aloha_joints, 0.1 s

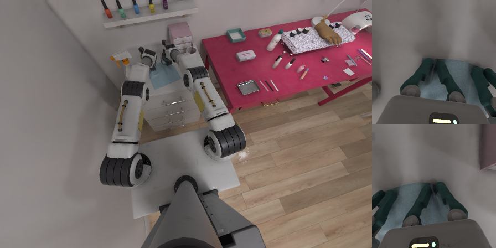R joints -5 80 11 34 -6 31 -9, 739 -64 16, 57 17 -81, 29 -96 0, 9. L joints -18 78 -7 36 -14 37 37, 717 38 16, 54 9 -84, 16 -99 0, 7. Torso joints 559. Camera -3 -15 675, 35 -10 -93, -26 -96 0
[-0.320, 1.362, -0.125, 0.621, -0.236, 0.651, 0.639, 0.10, -0.082, 1.390, 0.196, 0.591, -0.106, 0.542, -0.166, 0.13, 0.559]

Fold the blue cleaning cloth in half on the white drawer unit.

[-0.321, 1.382, -0.122, 0.585, -0.235, 0.667, 0.637, 0.14, -0.087, 1.395, 0.194, 0.588, -0.106, 0.541, -0.160, 0.09, 0.559]
